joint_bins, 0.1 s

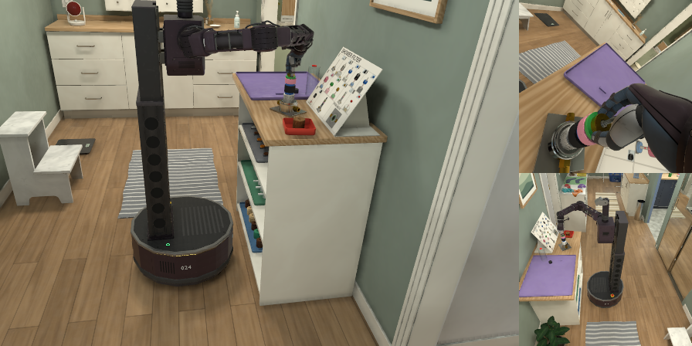R joints 105 46 -105 95 128 -60 -50, 486 -96 1032, 0 0 -100, 2 100 0, 24, tips 12 21 104, 20 56 105, 6 58 105, -8 33 48, -18 34 43. Torso joints 658. Base. Camera -34 -1785 1463, 21 86 -46, 98 -21 5

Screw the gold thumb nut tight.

140 131 114 144 102 147 181 30 128 128 128 128 128 128 128 128 129 128 128 128 128 128 128 128 128 128 128
